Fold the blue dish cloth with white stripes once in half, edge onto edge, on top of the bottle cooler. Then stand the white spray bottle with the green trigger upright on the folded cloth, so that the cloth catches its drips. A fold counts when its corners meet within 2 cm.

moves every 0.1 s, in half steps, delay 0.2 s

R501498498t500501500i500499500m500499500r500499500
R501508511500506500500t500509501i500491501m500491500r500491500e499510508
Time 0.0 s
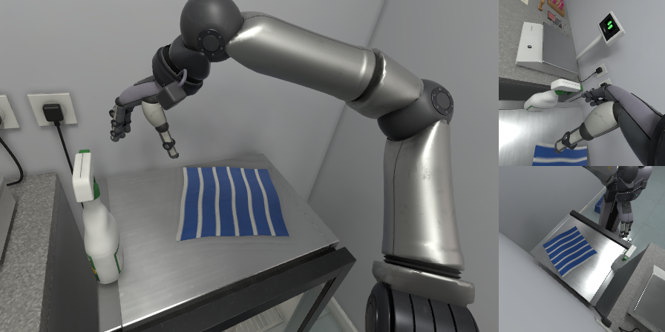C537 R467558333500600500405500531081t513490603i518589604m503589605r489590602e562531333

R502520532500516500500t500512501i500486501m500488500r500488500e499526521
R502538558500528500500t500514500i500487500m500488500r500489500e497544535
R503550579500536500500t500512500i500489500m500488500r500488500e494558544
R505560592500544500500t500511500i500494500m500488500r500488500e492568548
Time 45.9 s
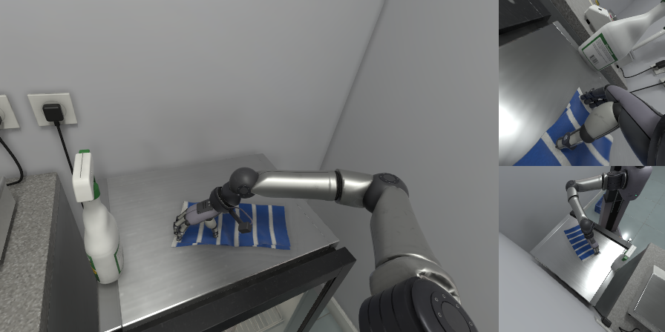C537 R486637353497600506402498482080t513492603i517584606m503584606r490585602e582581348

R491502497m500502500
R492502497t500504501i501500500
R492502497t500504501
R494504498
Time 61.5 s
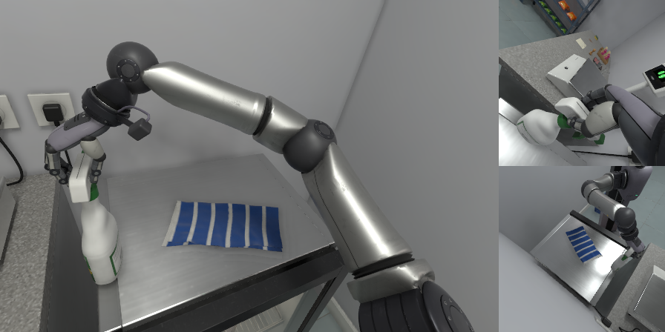C537 R441577330499600499408499461017t515525604i518555605m504554605r490553602e533554340

R527440509502502501500t501538479
R545442517502504501500
R563448527502508501500
R580462537500512500500
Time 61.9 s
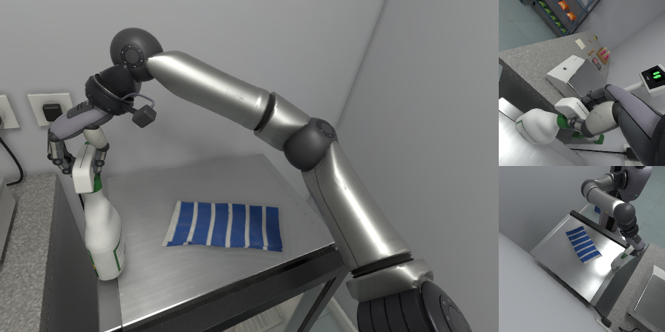C537 R444571332500600500408500461017t515524604i518555605m504554605r490553602e534553340

R590474545500514500500
R596484547500516500500
R598490548500516500500
R598490548501516498500
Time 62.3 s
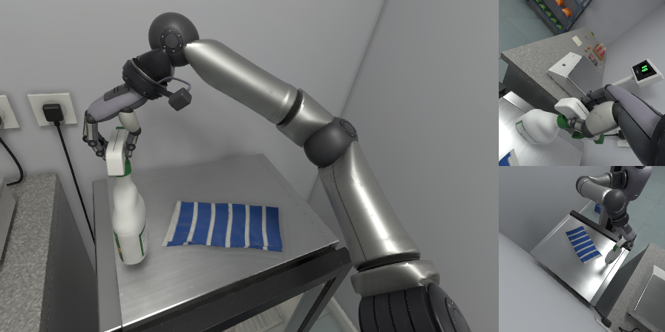C537 R456567338499600500405499467017t515524604i518555605m504554605r490553602e543553344

R598490548501516498500
R596490547501516498500
R596490547500516500500
R596490547500516500500
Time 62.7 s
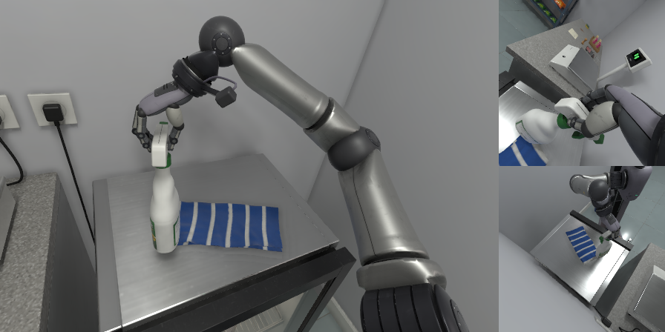C537 R471566347500600500403500476017t514524604i518555605m504554605r490553602e556557347

R598490548500516500500
R598490548500516500500
R594492546501516498500
R587500544501514498500
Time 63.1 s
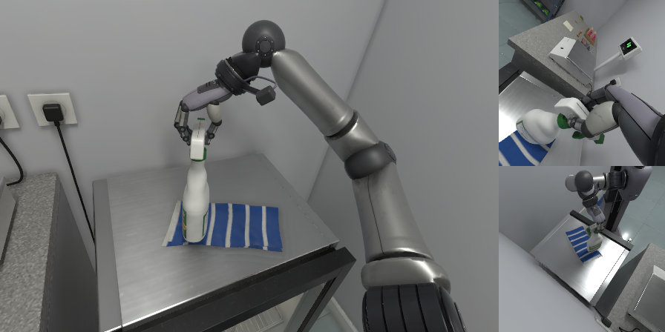C537 R486566355499600500401499485017t514524604i518555605m504554605r490553602e567564349

R578510539501512498500t500538479
R560522529
R544530519500506500500
R528532511
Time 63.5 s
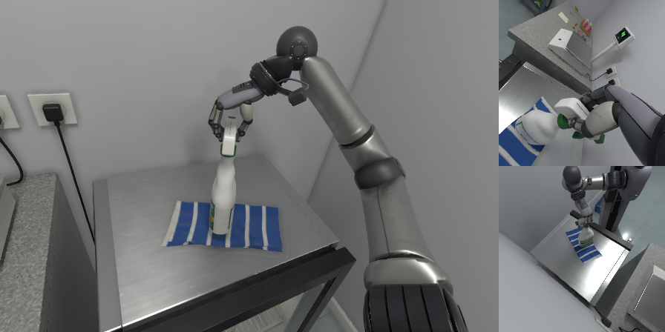C537 R500567362500600500400499493017t513524604i518555605m504554605r490554602e575571349

R515528505i499476489r500494498
R508518501
hold
hold
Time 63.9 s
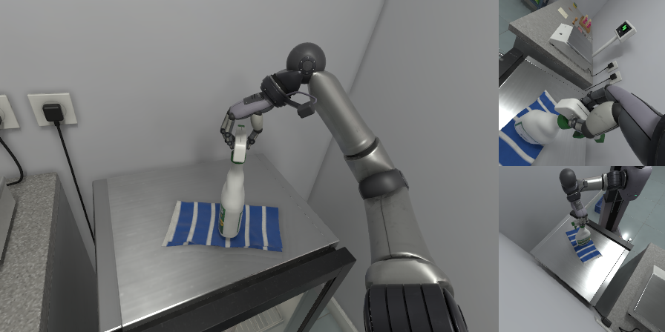C537 R505573365499600499400499495017t512524604i516555605m503554605r490554602e580577348

hold
hold
R499494496
R499500496
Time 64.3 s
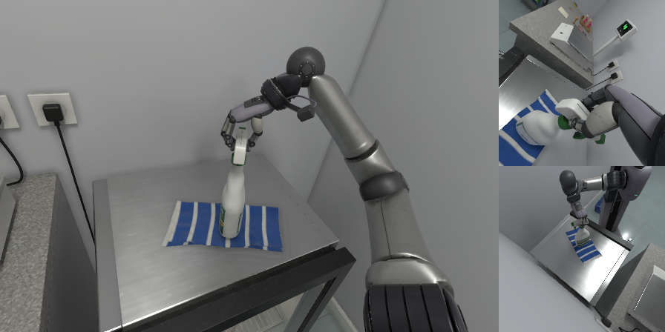C537 R505574365500600499400499495017t512524604i514555605m503554605r489554602e581578348

R499504496
R501508496
R501508496
R501508496
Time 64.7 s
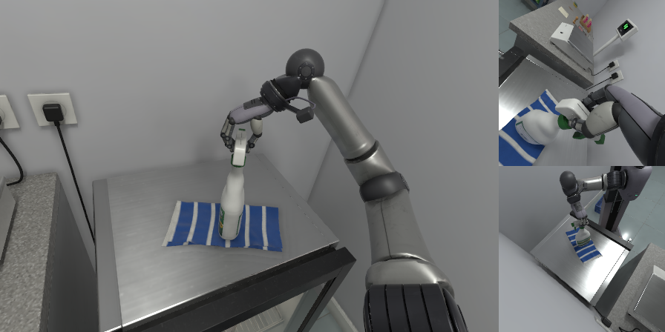C537 R505575365500600499400499495017t512524604i514555605m503554605r489554602e581578348

R501508496
R501512498
R501494498
hold
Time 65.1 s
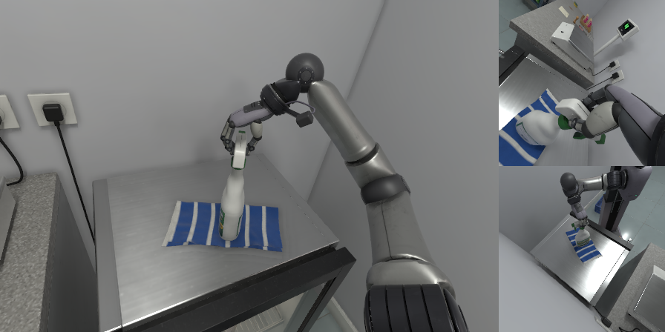C537 R505576365499600500400499495017t512524604i514555605m503554605r489554602e582579348

hold
hold
R499494496
hold
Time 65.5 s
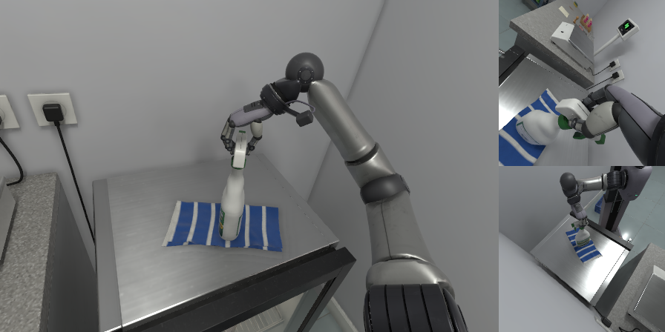C537 R505576365500600499400499495017t512524604i514555605m503554605r490554602e582579348

R499500497t502533484i502476490m501489495r500496499
Rt500515495i501491497m500495498r500498500
Rt500499500i499501500m500501500r500501500
Rt500499500i498502500m500502500r500502500
Rt500498500i499503500m500503500r500503500
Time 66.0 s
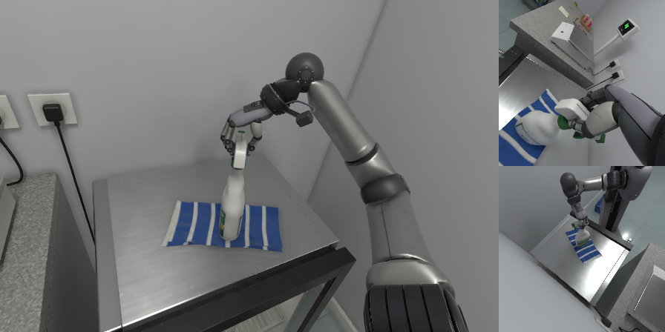C537 R505576365499600500400499495019t512523604i516555605m503554605r489554602e582579348

Rt500497500i499504500m500504500r500504500
Rt500491500i500510500m500509500r500508500
Rt500492500i501507500m500507500r500507500
Rt500495500i502503500r500505500
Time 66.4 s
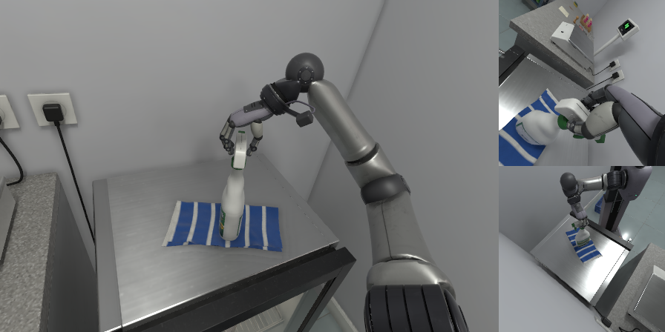C537 R505576365499600500400499495027t512520604i515559605m503559605r489558602e582579348

Rt500499500i502500500
R499496497
R499484497i501500500
R499464497
R499440497
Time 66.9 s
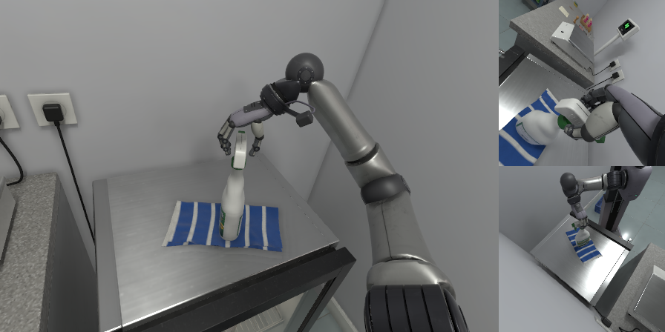C537 R505576365499600500400499495039t512513604i517564605m503565605r489565602e582579348

R500418494
R509410480
R518416460
R523432449
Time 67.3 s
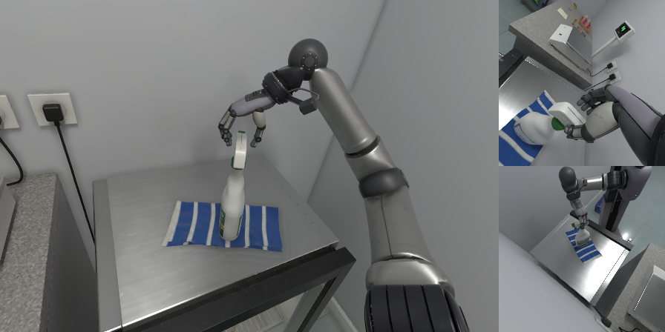C537 R505569365499600500400499495038t512514604i517564605m503565605r489565602e579575348

R524450447
R517468461
hold
R503494491
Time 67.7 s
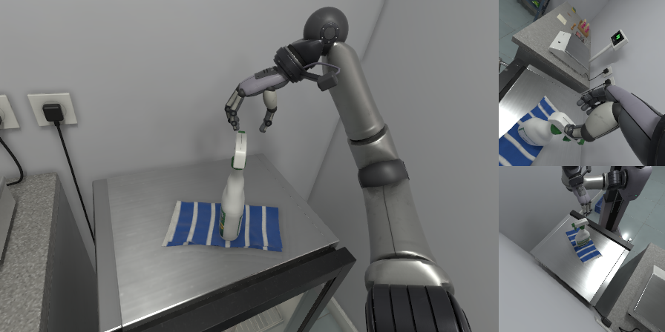C537 R508557358499600500400499495038t512514604i517564605m503565605r489565602e577570349

hold
hold
R499498497
hold
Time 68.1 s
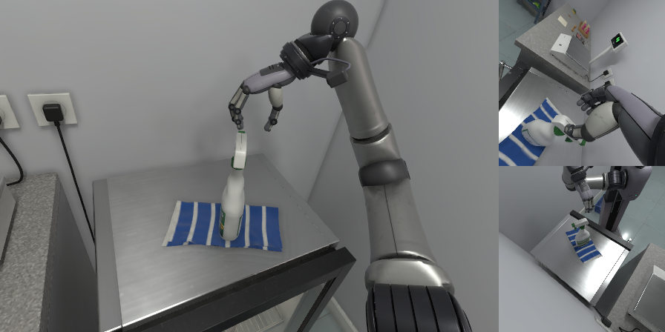C537 R510555356499600500400499495038t512514604i517564605m503565605r489565602e577569348

hold
hold
hold
hold
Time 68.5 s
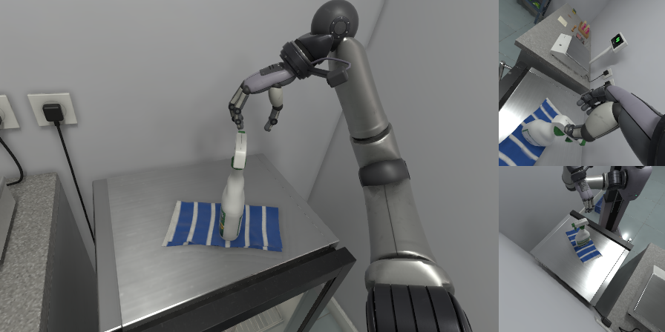C537 R510555356499600500400499495038t512514604i517564605m503565605r489565602e577569348

hold
hold
hold
hold
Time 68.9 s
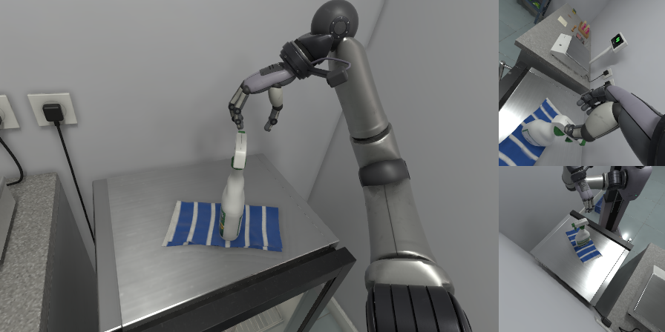C537 R510555356499600500400499495038t512514604i517564605m503565605r489565602e577569348

done
